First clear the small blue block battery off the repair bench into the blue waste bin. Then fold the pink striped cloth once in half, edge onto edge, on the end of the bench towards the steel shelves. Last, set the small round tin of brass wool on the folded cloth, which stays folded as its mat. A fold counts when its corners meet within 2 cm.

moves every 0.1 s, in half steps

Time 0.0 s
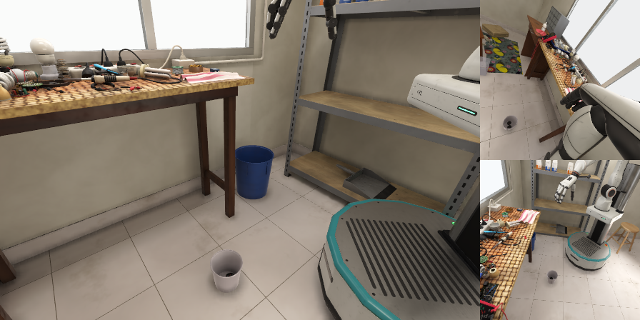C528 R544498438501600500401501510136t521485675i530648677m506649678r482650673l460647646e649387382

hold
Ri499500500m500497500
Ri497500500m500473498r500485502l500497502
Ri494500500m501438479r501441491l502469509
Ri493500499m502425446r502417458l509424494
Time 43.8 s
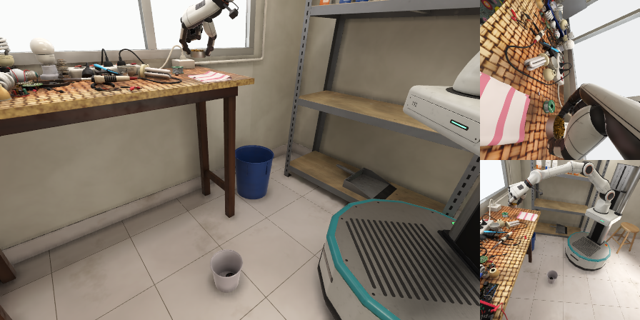C528 R458516508490584553401496487034t521528676i520603677m509564589r486560580l469559572e583433426

R543496407499478499500
R543498405499478499500t501537490r499501499
R540508413499482499500
R537526421496486498500
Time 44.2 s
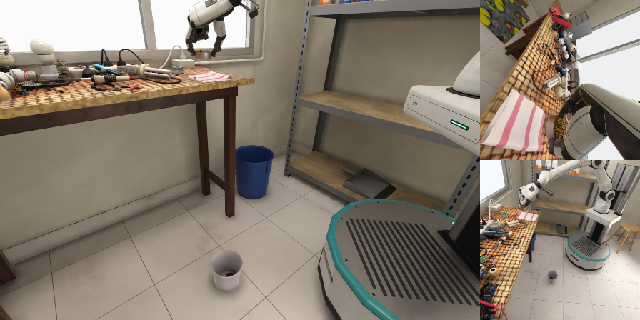C528 R466516488481584551404496471034t521528676i520603677m509564589r486560580l469559572e592419418

R526544445496490498500
R514554477
R504550496
R501534501
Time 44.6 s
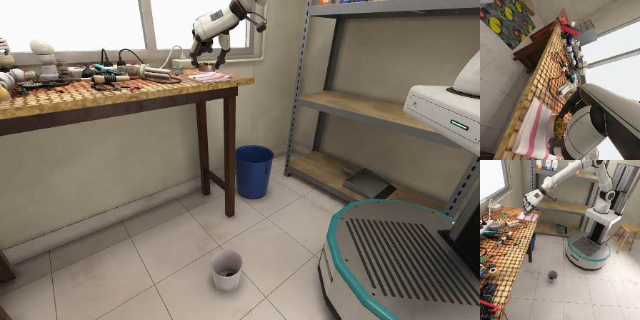C528 R471527479479585549406496466034t520528676i520603677m509564589r485561579l469559572e591419417

R501520499
R503516497
R501512499
Rt504538490i506461489
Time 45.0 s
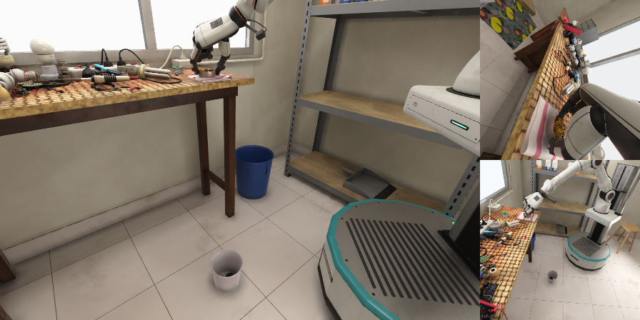C528 R471531479479585549406496466034t520528676i520603677m509564589r485561579l469559572e590420418

hold
hold
hold
R501498499
R501500499r500501500
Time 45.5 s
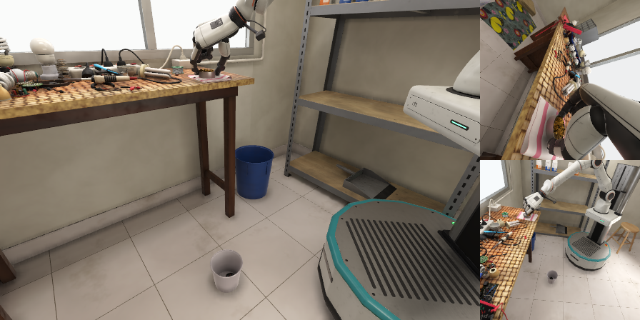C528 R470531479479585548406496466034t521528676i520603678m509564589r485561579l469559572e590420418

Rt503529493i505472493m500499503r500499502l501499502
Rt501509499i502492499m500499508r500498505l501499505
Rt500495500i501507500m500497512r500497511l502496508
Rt500493500i500509500m500498511r500498507l501497509
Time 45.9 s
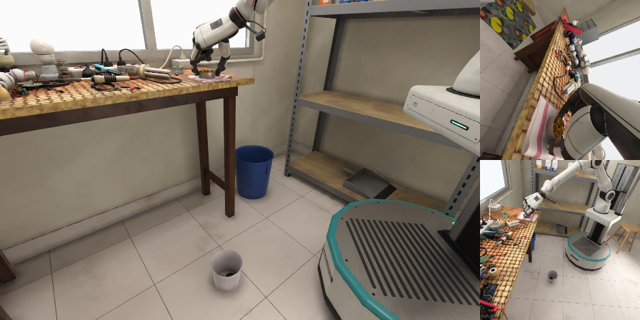C528 R470531479479585548406496466035t521527677i521604678m509562595r486559584l469558576e590421418

Rt500493500i500509500m500500508
Rt500496500i500504500r500500503
Rt500499500i501500500l500500502
Rt500498500i500501500r500500503
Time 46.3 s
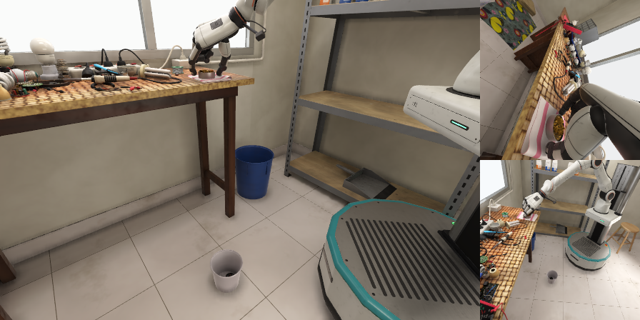C528 R470531479479585548406496466045t521521677i521613678m509561605r486557592l470555584e590421418

R503484500t500497500i500502500r500500502
R504466499
R507444496
R515430492
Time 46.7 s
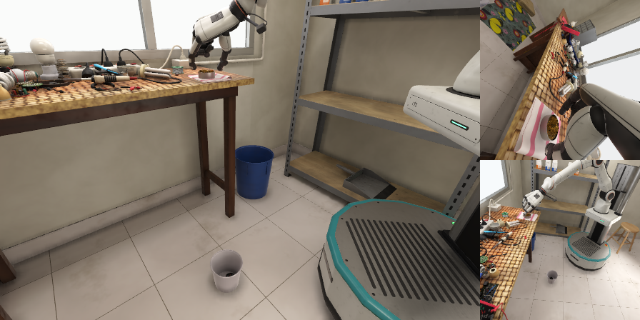C528 R471525478479585549406496466049t521518677i521615678m509562605r486557593l469555585e592418417

R533422483
R553426472
R563436468
R563452468
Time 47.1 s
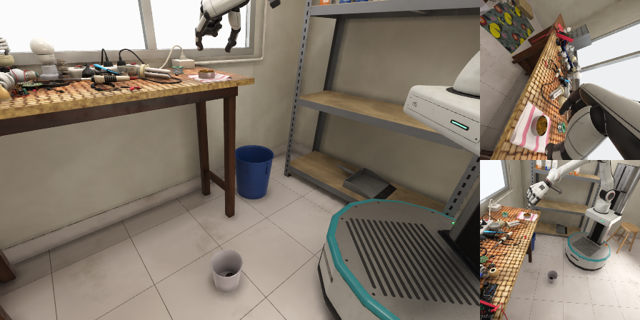C528 R480509473478584549406495466049t521518677i521615678m509562605r486557594l469555585e604407410

R552466474
R536476481
R520490490
hold
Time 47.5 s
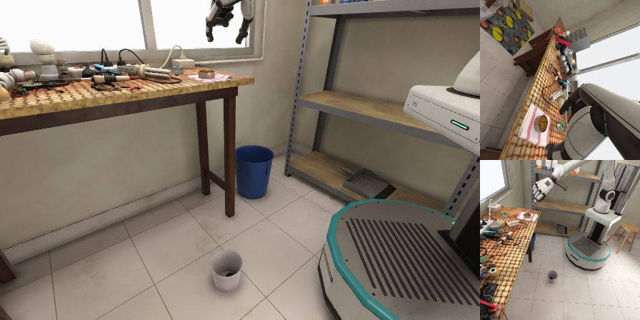C528 R488503469478585549406495466049t521518677i521615678m509562605r486557594l469555585e612402405

hold
hold
hold
hold
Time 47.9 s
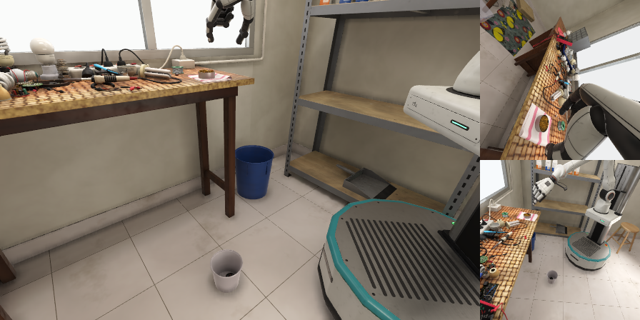C528 R488504469479585549406496466049t521518677i521615678m509562605r486557594l469555585e612403405

hold
hold
R503498500
hold
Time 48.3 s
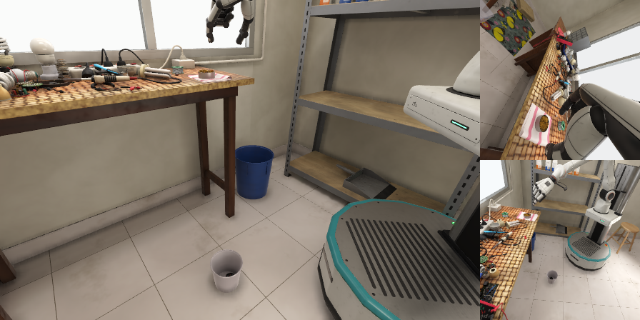C528 R488504469479585549406496466049t521518677i521615678m509562605r486557594l469555585e612403405

hold
hold
hold
hold
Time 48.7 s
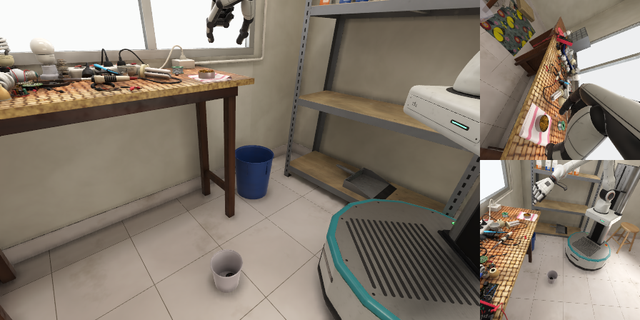C528 R488504469479585549406496466049t521518677i521615678m509562605r486557594l469555585e612403405

done
